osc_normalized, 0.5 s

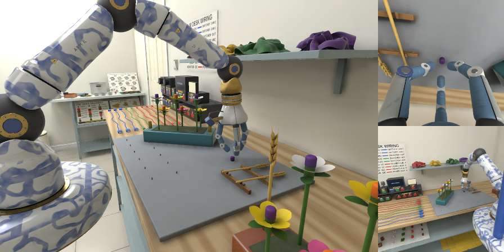R 615 -1 55, 10 -1 -100, 36 93 3, 30, tips 0 -23 147, 20 12 147, -19 11 146. Base. Camera 222 -549 323, 38 88 -28, 92 -40 -3

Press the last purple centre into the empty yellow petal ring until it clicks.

[-0.015, -0.002, 0.031, -0.001, 0.140, 0.086, 0.59, 0.000, 0.000, 0.000, 0.000, 0.000, 0.000, 0.000, 0.000, 0.000, 0.000, 0.000, 0.000]
